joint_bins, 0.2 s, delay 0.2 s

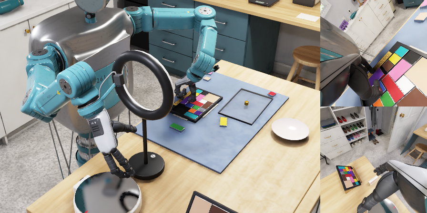R joints 103 43 -39 52 57 -102 71, 631 -432 328, 25 61 -75, 50 -75 -44, 96, tips 15 -12 123, 21 106 124, 4 106 125. L joints 98 46 -102 109 113 -89 -123, 372 204 26, 13 -10 -99, 99 -3 13, 13, tips 18 -27 107, 17 -64 108, 7 -44 63. Torso joints 283. Base. Camera 1172 -1025 1010, -50 66 -57, 80 60 -1

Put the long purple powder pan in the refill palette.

128 128 128 129 128 128 128 255 128 128 128 128 128 128 128 128 128 127 131 128 127 129 126 124 0 128 128 128 128 128 128 128 128 128 128 128 128 128
